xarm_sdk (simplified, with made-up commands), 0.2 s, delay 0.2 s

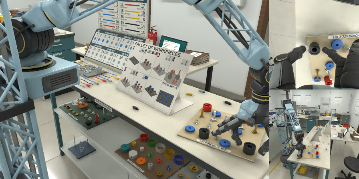R 472 -680 42, 0 0 -100, 0 100 0, 55, tips 0 -40 176, 30 122 160, 0 38 178, -30 124 157. Base. Camera -310 -841 566, 68 62 -41, 67 -74 -1
arm.set_servo_cartesian([471.9, -680.3, 42.4, 179.9, 0.1, 179.9])
arm.set_gripper_position(309)
arm.move_thumb(0.0, -40.2, 175.9)
arm.move_index(30.3, 121.9, 159.5)
arm.move_middle(0.0, 38.5, 177.7)
arm.move_ring(-30.3, 124.5, 157.0)
base.move(0.0, 0.0, 0.0)

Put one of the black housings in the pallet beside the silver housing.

arm.set_servo_cartesian([472.3, -679.5, 42.4, 180.0, 0.2, 180.0])
arm.set_gripper_position(233)
arm.move_thumb(0.0, -31.2, 175.9)
arm.move_index(30.3, 124.9, 156.5)
arm.move_middle(0.0, 30.5, 177.7)
arm.move_ring(-30.3, 125.1, 156.7)
base.move(0.2, 0.0, 0.0)
